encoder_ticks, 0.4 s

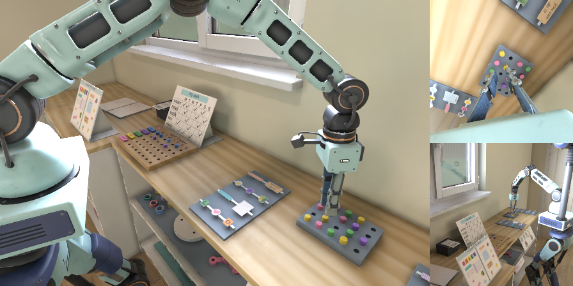R joints 0 57 -22 76 22 47 0, 634 -156 854, 7 -5 -100, 46 89 -2, 24. Torso joints 380. Base. Camera 204 -481 1281, 33 82 -48, 92 -38 -2
2053,2696,1798,2909,2301,2583,2051,24,380,0,0,2048

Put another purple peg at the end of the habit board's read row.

2133,2797,1774,2718,2328,2659,2148,24,380,0,0,2048
